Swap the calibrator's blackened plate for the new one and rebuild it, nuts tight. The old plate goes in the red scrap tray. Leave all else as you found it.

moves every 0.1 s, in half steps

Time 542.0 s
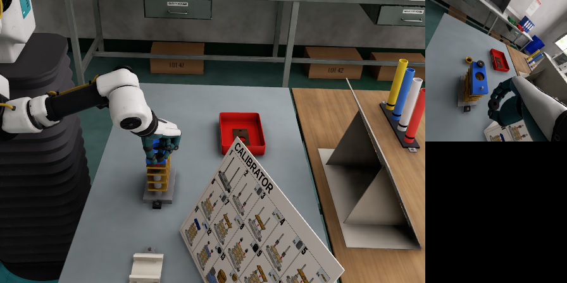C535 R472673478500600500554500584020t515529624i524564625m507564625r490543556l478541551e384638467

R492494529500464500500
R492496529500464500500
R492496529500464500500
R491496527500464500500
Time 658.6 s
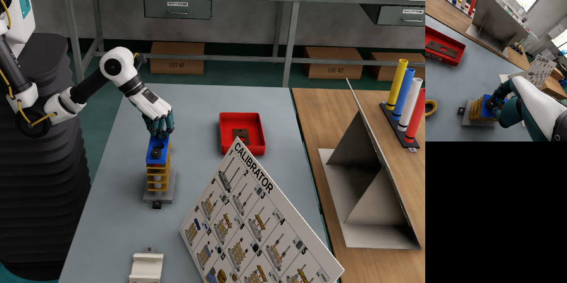C535 R468680513500600499594499467010t508535622i522564626m506556622r490543556l478542551e380677526

hold
Rt509525490i499481493m500491496
Rt503509498i500493499m500497499
Rt500499500i499501500m500501500
Rt500497500i499503500m500503500
R502498513t501495500i499505500m500504500
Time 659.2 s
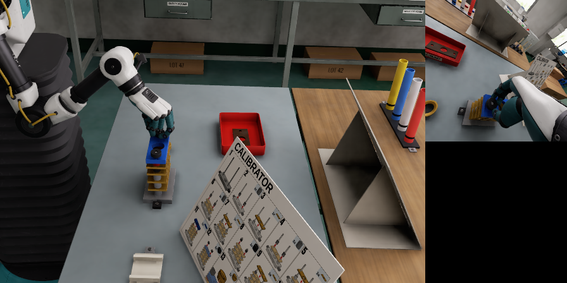C535 R468680514500600499594499466015t506532622i522567627m505559623r490543556l478542551e380677527

Rt505484501i500513498m501516501r500498503l500498504
Rt508482502i501511499m501519502r500499503l500499503
Rt507487502i502506499m502519501r500498506l501498506
Rt504497501i501500500m501506501r500499504l500500503
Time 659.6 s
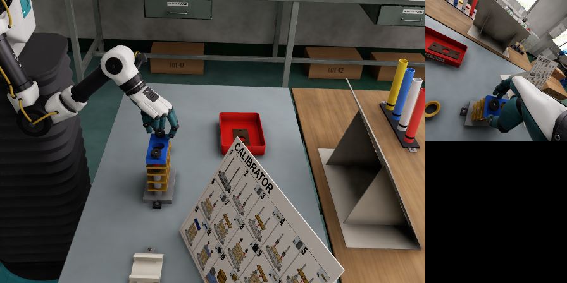C535 R469680515500600500594500467048t514515624i523578625m506578625r490542560l478540555e381677527

Ri501498500m500498501l500500503
Rt500503500r500500502l500500502
Rr500500502
Rr500500502
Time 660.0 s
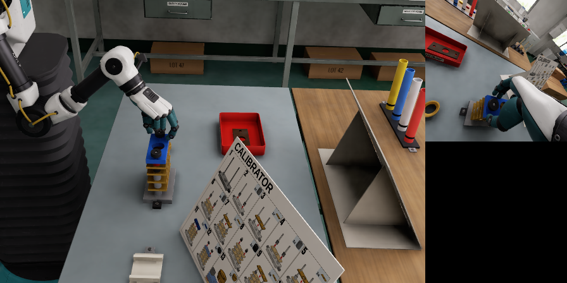C535 R469680515500600500594500467044t515517624i524576625m506577626r490541564l478540558e381677527

Rr500500502l501500501
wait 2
R498486501r500499501l500499501
R498474501500498500500
R497464499500494500500
